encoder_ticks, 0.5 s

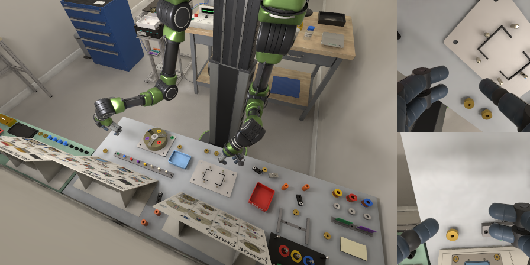R joints 19 13 98 -34 -89 -126, 521 -440 949, -1 0 -100, -17 98 0, 50, tips 0 -34 131, 12 33 132, -12 33 132. L joints 13 -16 134 33 -93 133, 378 228 975, 0 -1 -100, 73 -69 0, 34, tips 0 26 145, 12 -25 146, -12 -25 146. Torso joints 700. Base. Camera 798 337 1808, -48 -32 -81, -50 86 -4
2267,2195,3165,1658,1033,618,50,0,-34,131,12,33,132,-12,33,132,2199,1865,3572,2423,993,3557,34,0,26,145,12,-25,146,-12,-25,146,700,0,0,2048

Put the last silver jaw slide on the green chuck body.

2267,2195,3165,1658,1033,618,50,0,-35,131,12,33,132,-12,33,132,2328,1817,3591,2371,1067,3622,34,0,27,145,12,-25,146,-12,-25,146,700,0,0,2048
